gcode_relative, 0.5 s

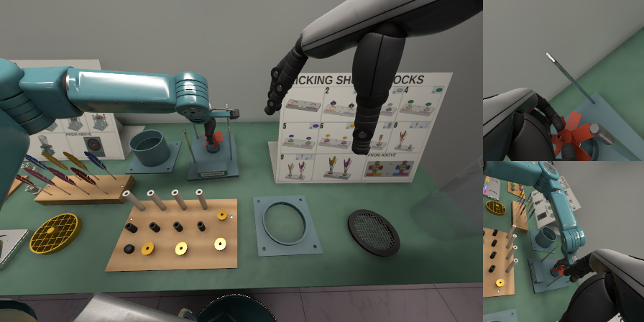R 396 -35 303, 0 0 -100, 52 85 0, 96, tips 15 -12 123, 21 106 124, 4 106 125. L 597 197 65, -2 -2 -100, -93 -36 3, 11, tips 17 -28 107, 18 -65 107, 6 -44 65. Base. Head 12 49. Camera 215 16 423, 64 13 -76, 21 -98 0

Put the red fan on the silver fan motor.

T2 G91 G1 X0.0 Y0.0 Z0.0 A0.0 B0.0 C0.0 S17.1
T2 M100 (thumb) -0.9 6.9 1.5
T2 M100 (index) -0.6 -8.0 1.2
T2 M100 (middle) 0.0 0.6 1.5
